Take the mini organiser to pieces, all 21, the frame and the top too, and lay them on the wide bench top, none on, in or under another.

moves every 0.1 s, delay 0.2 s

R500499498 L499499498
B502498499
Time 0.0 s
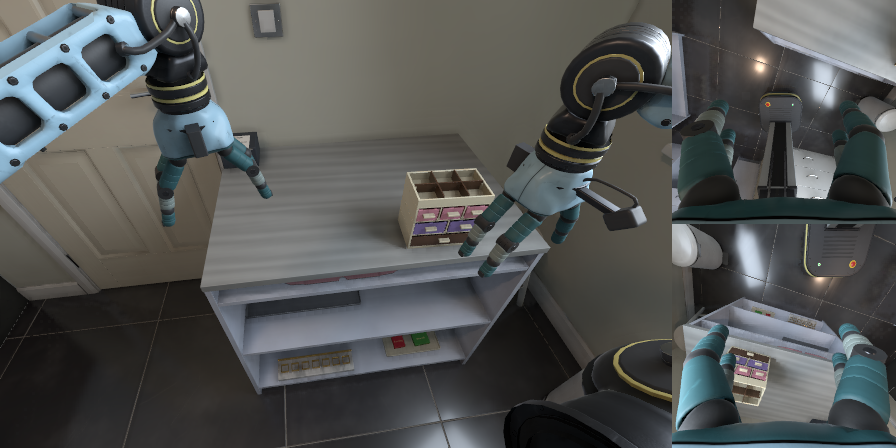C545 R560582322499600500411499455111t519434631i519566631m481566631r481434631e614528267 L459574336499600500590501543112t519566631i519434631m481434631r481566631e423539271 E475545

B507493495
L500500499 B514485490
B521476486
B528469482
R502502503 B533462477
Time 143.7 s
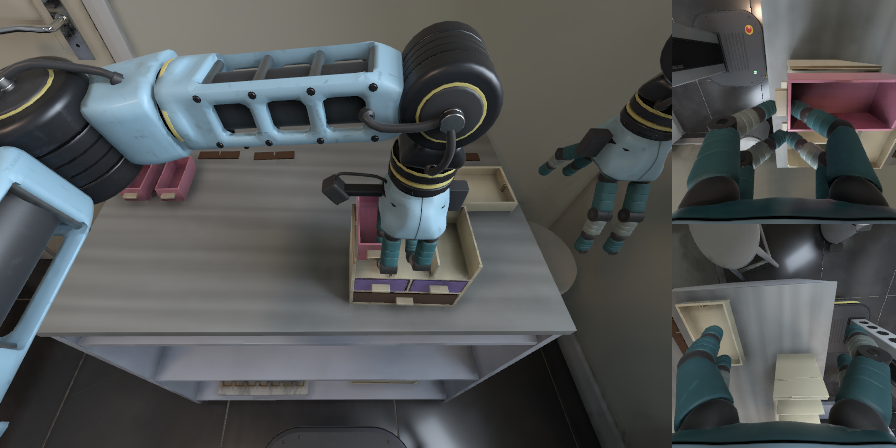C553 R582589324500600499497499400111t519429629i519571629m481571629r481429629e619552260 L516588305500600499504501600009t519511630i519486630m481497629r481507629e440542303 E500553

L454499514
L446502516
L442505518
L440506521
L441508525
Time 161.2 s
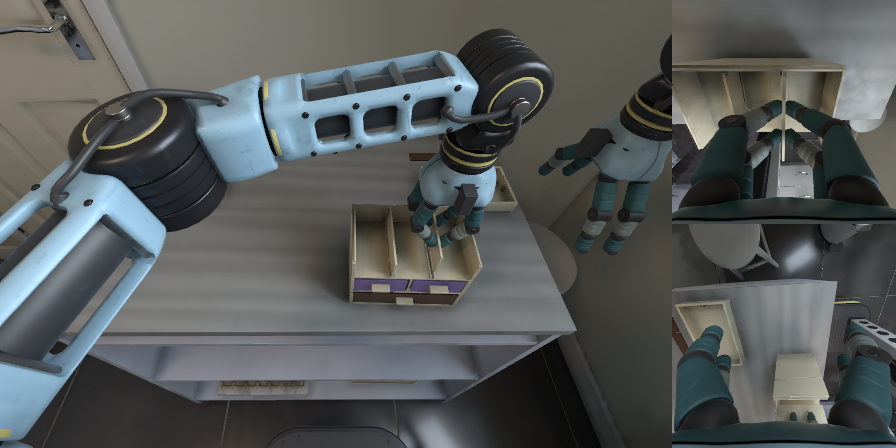C553 R582589324500600499497499400111t519429629i519571629m481571629r481429629e619552260 L533595318499600500600501497000t518506631i519493631m481493631r481506631e458548301 E500553

L499492499
L499492499
L499492499
L499492499
L499492499
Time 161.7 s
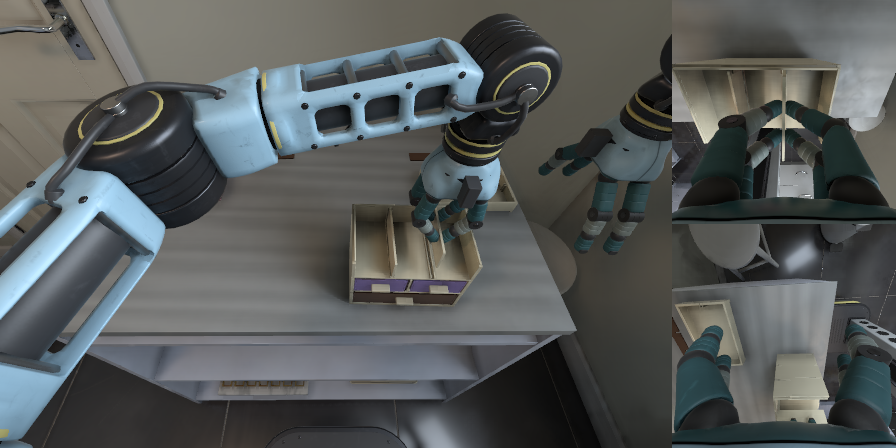C553 R582589324500600499497499400111t519429629i519571629m481571629r481429629e619552260 L533592318499600500600501497000t518506631i519493631m481493631r481506631e458546300 E500553

hold
hold
hold
hold
L499495499
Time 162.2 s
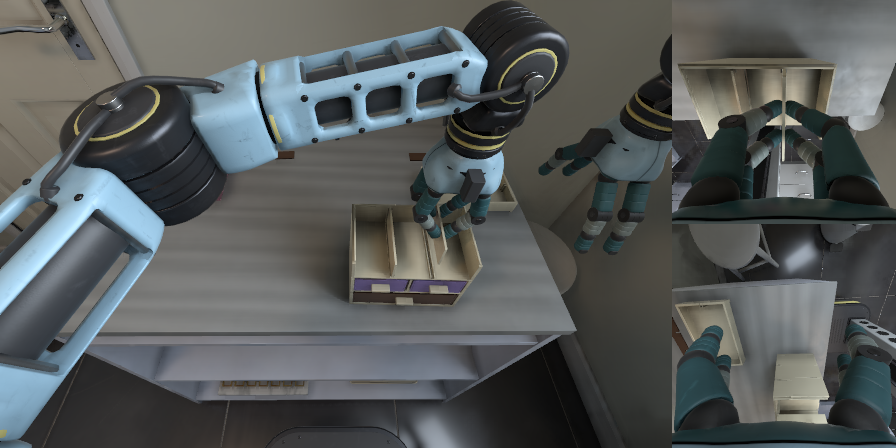C553 R582589324500600499497499400111t519429629i519571629m481571629r481429629e619552260 L533590318499600500600501497000t518506631i519493631m481493631r481506631e458545300 E500553

L499489499
L496480499
L492475499e495484499
L480479499e483482502
L468486500
L452495501
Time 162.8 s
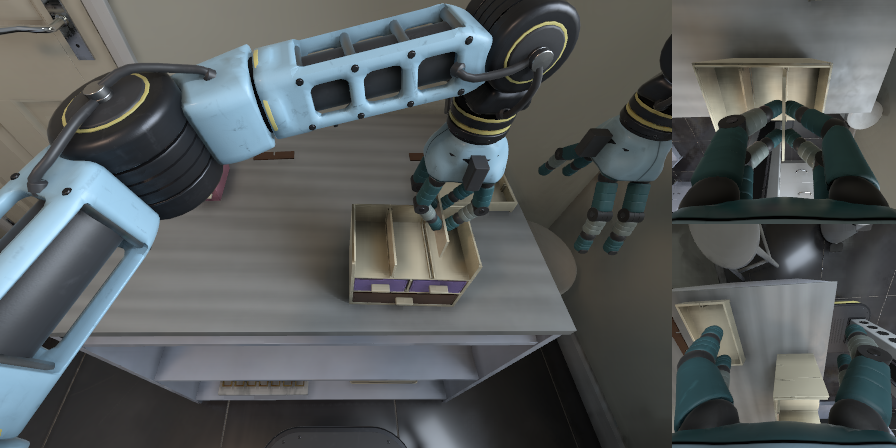C553 R582589324500600499497499400111t519429629i519571629m481571629r481429629e619552260 L532585318499600500600501497000t518506631i519493631m481493631r481506631e458543300 E500553

L441499501
L433502501
L430503500
L428505500
L428507499
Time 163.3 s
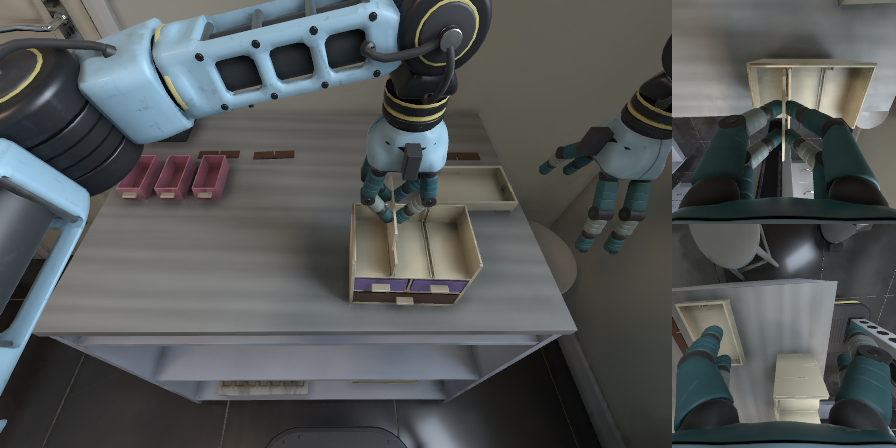C553 R586587324500600499497499400111t519429629i519571629m481571629r481429629e623550259 L517581318500600501600500497000t518506631i519493631m481493631r481506631e445538303 E500553

L428510499499500503500
L430512498500500506500
L432515497500500512500e456494484
L434518496500499516500e464488484
L433520496499499518500e468482482
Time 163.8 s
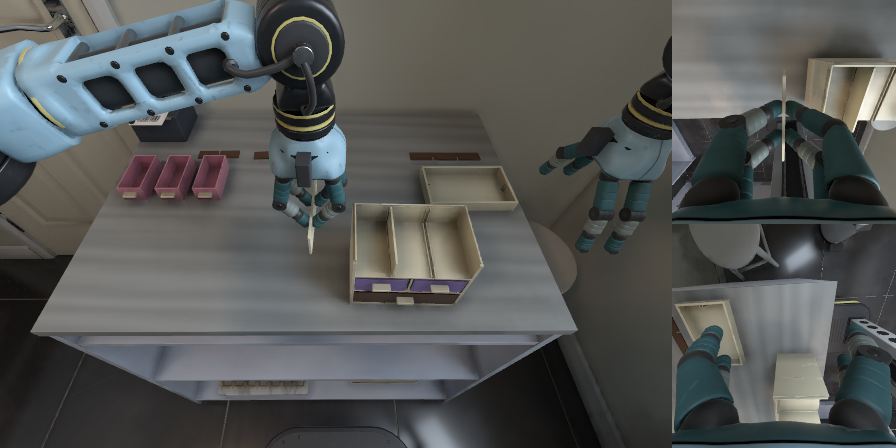C553 R586587324500600499497499400111t519429629i519571629m481571629r481429629e623550259 L491584318497600501600503497000t518506631i519493631m481493631r481506631e420542300 E500553

L432521495499499518500
L431522496499499518500e470489480
L431522496500499518500e471490479
L431521496500499517500
L431521496500499517500
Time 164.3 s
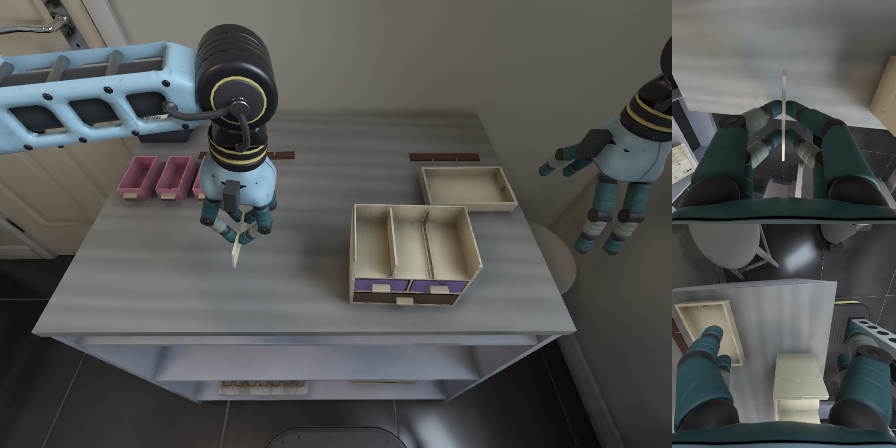C553 R582589324500600499497499400111t519429629i519571629m481571629r481429629e619552260 L461594318476597500597524498000t518506631i519493631m481493631r481506631e402540293 E500553

L431521496500499517500
L431522496500499517500
L431522495500499517500
L431522494500499518500
L432522494501499518500
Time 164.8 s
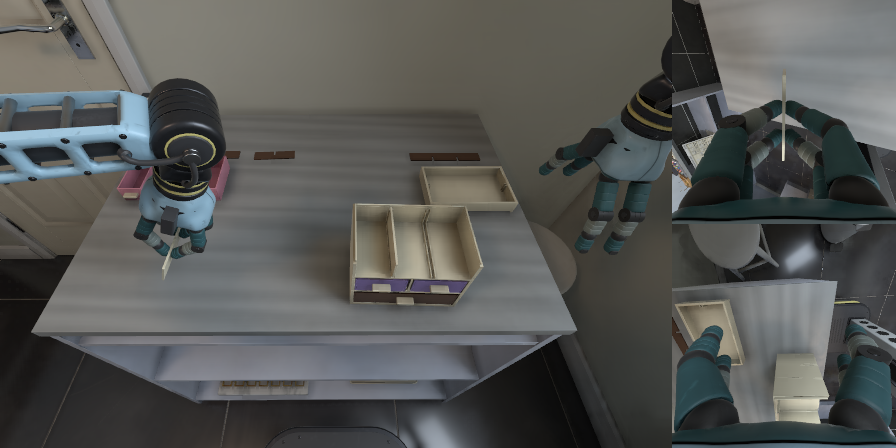C553 R582589324500600499497499400111t519429629i519571629m481571629r481429629e619552260 L431603317454589500589546499000t518506631i519493631m481493631r481506631e389541283 E500553

L434522494501500517500
L440521495500500516500
L447518495500500515500
L460513496500499513500
L471510497501500511500
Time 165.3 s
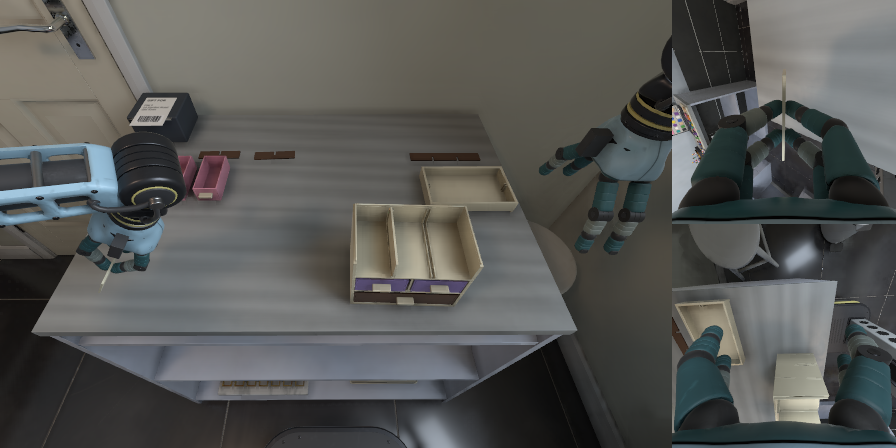C553 R582589324500600499497499400111t519429629i519571629m481571629r481429629e620552260 L409611315438578500578562500000t518506631i519493631m481493631r481506631e382545275 E500553

L479509498
L481510498
L483512498500500502500
L484514498
L487517499
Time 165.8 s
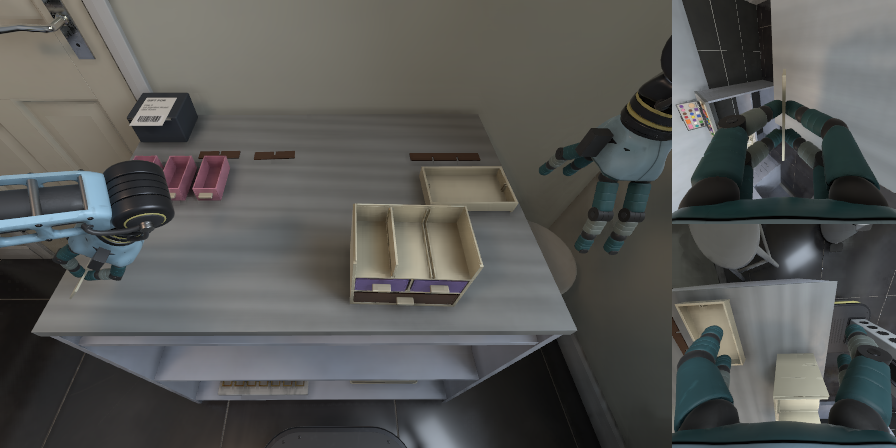C553 R582589324500600499497499400111t519429629i519571629m481571629r481429629e619552260 L398615314429571500571571501000t518506631i519493631m481493631r481506631e379547272 E500553

L489518499
L491519499
L492519499
L493519498
L495516499
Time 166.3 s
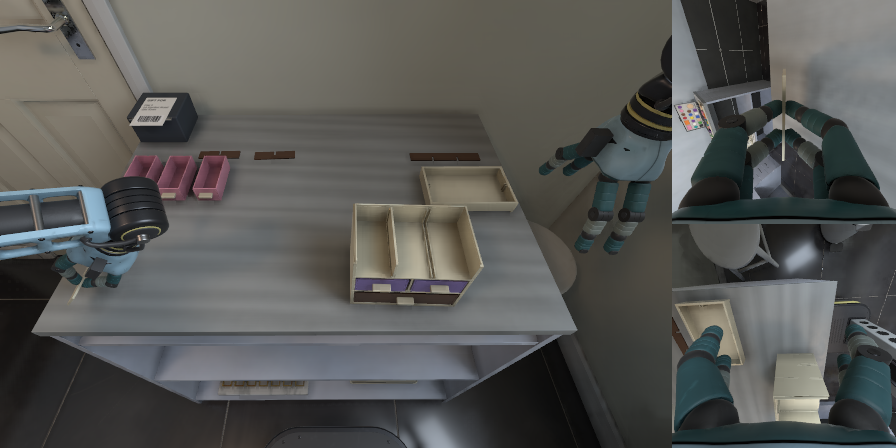C553 R582589324500600499497499400111t519429629i519571629m481571629r481429629e620552260 L393621314429570500570571501000t518506631i519493631m481493631r481506631e378550270 E500553

L497511499
hold
L499502499
hold
hold
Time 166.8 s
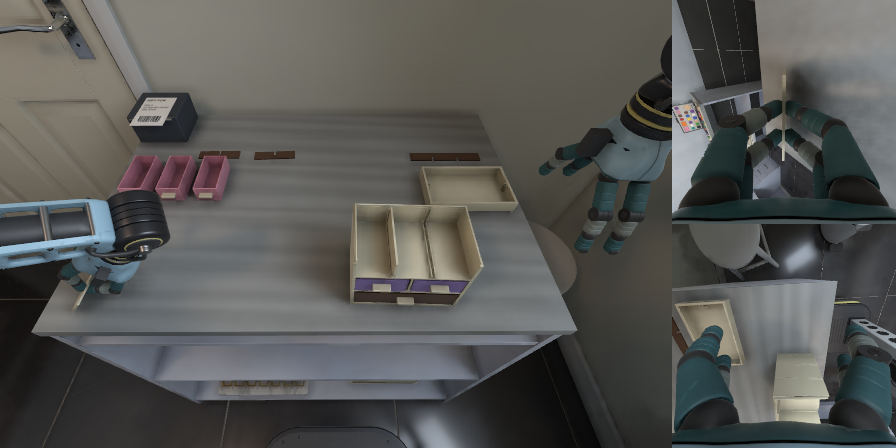C553 R582589324500600499497499400111t519429629i519571629m481571629r481429629e620552260 L391627314429570500570571500000t518506631i519493631m481493631r481506631e378551271 E500553

L501497499t500494497i500511495m500510495r500490495
L503496500t500501500i500501500m500501500r500501500
L505494500t500502500i500498500m500498500r500502500
L506493500t500504500i500496500m500496500r500504500
L506493499t500508499i500491499m500491499r500509499
L506493499t500508500i500491499m500491500
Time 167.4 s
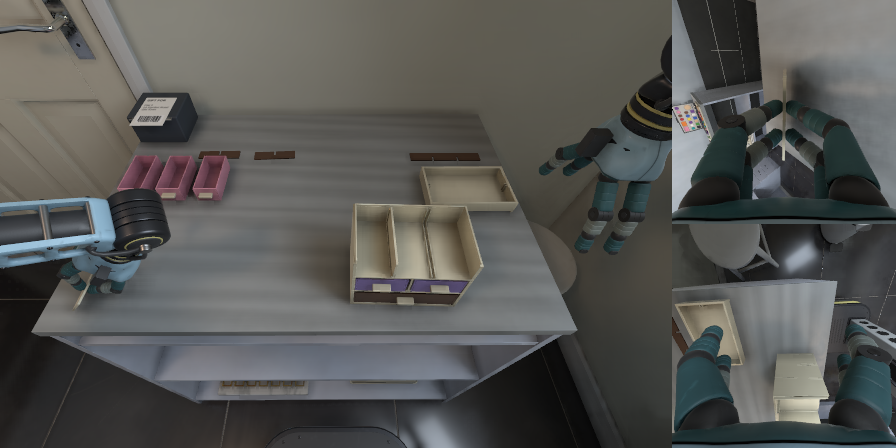C553 R582589324500600499497499400111t519429629i519571629m481571629r481429629e620552260 L392626314429570500570571501001t518509631i519491632m481491631r481509632e378551271 E500553

L507493499t500505500i500494499m500495500r500506499
L508492499i500498500r500502500
L511489499
L514486499
L515485499
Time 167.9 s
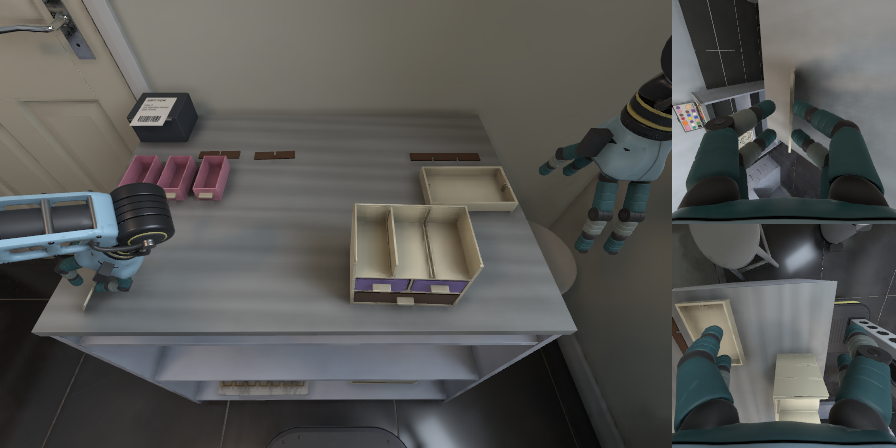C553 R582589324500600499497499400111t519429629i519571629m481571629r481429629e620552260 L395623314429570500570571501017t518516631i519483631m481484631r481517631e379551272 E500553

L513486499
L509490499
hold
hold
hold
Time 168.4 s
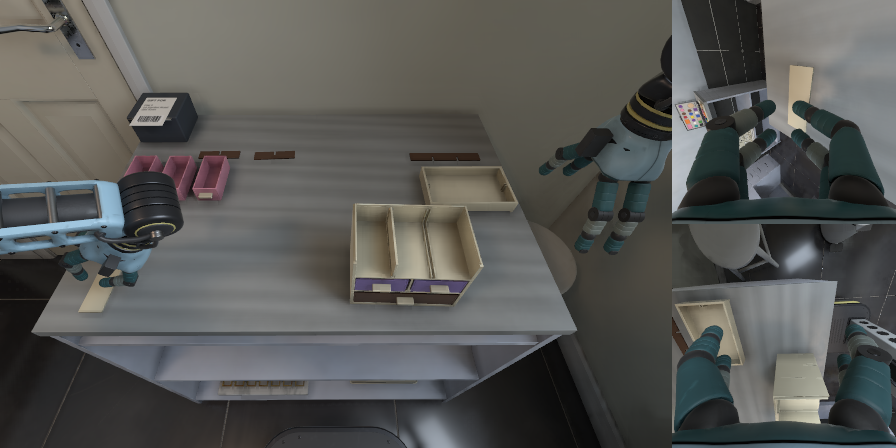C553 R582589324500600499497499400111t519429629i519571629m481571629r481429629e619552260 L400618314429570500570571501016t518516631i519484631m481484631r481516631e380549274 E500553

hold
hold
L500500499
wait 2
L505498499500500499500
L511496500500500497500e504495505
L520491501500500494500
L529486501500500491500
L541480502500501487500
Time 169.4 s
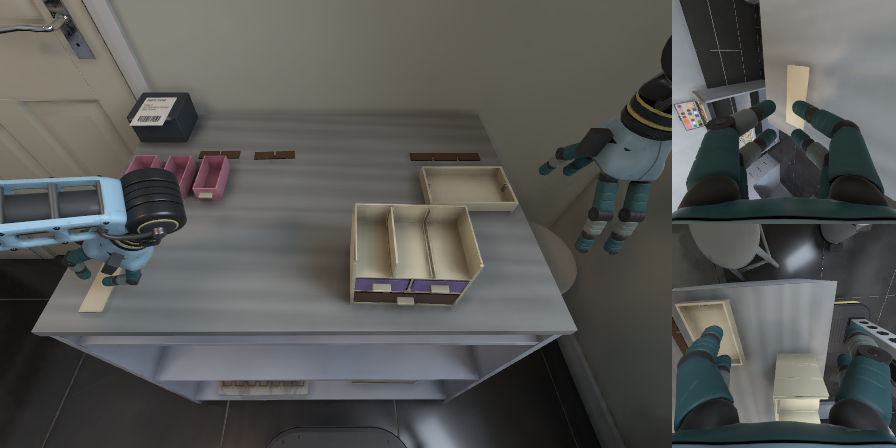C553 R582589324500600499497499400111t519429629i519571629m481571629r481429629e620552260 L402617314430571500571570500016t518516631i519484631m481484631r481516631e381549275 E500553

L550477502500501484500
L557474503500501481500
L560472504499501480500
L563471504499501479500
L564471504499501479500
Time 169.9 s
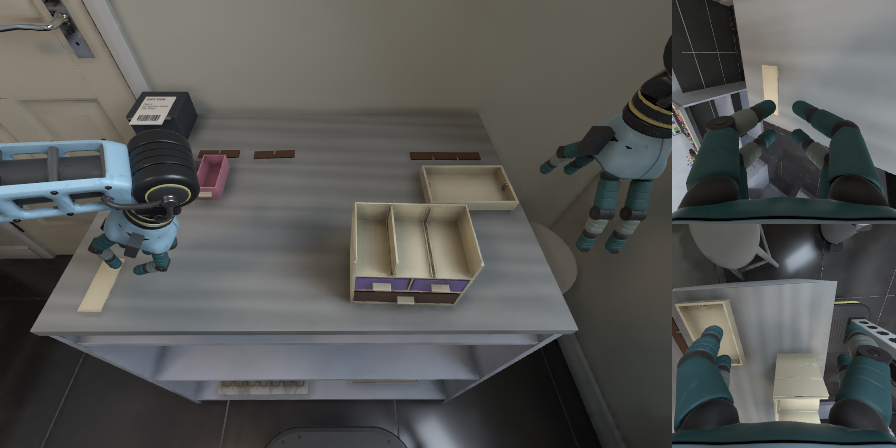C553 R586587324500600499497499400111t519429629i519571629m481571629r481429629e623550260 L423608316444583501583556500016t518516631i519484631m481484631r481516631e388543278 E500553

L564472503499500479500e520487518
L563472503499500479500
L562473502499501479500
L561474503500501478500
L560476502500501477500
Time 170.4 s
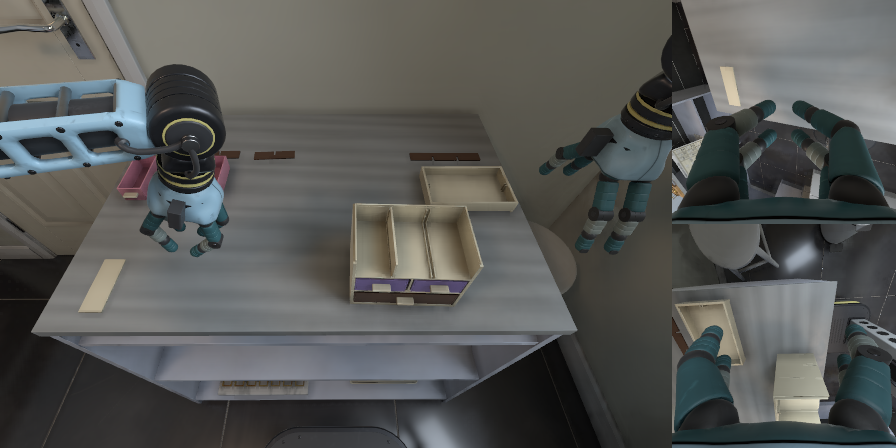C553 R582589324500600499497499400111t519429629i519571629m481571629r481429629e619552260 L444599317468595500595532498016t518516631i519484631m481484631r481516631e391541285 E500553

L558478502500501477500
L560480502500501481500
L562482501500501486500e533493519
L566484501
L569487500
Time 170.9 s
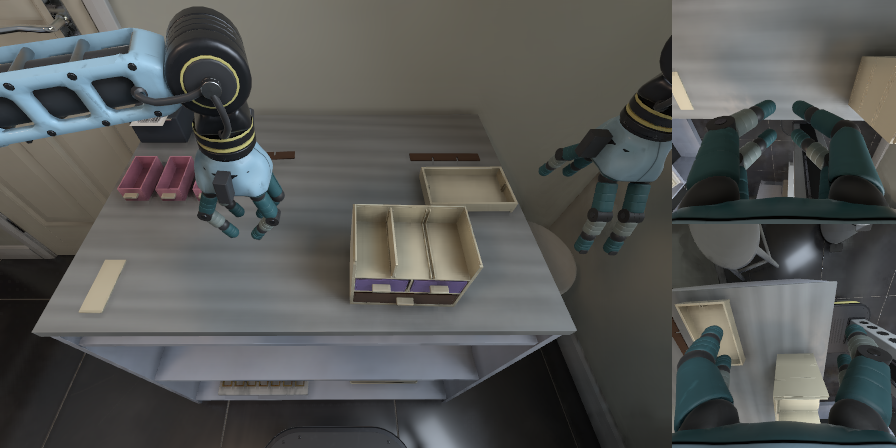C553 R582589324500600499497499400111t519429629i519571629m481571629r481429629e619552260 L468591319494600500600506497016t518516631i519484631m481484631r481516631e398539290 E500553

L570491499
L570494498
L568497497
L565498497
L557499497
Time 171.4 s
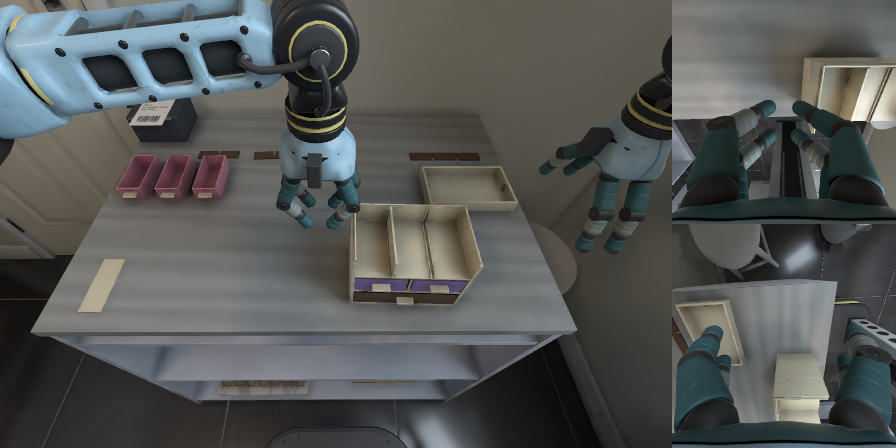C553 R586587324500600499497499400111t519429629i519571629m481571629r481429629e623550259 L499585318498600500600502496016t518516631i519484631m481484631r481516631e422534299 E500553

L548500498
L537503498
L528507499
L518513499
L511518499
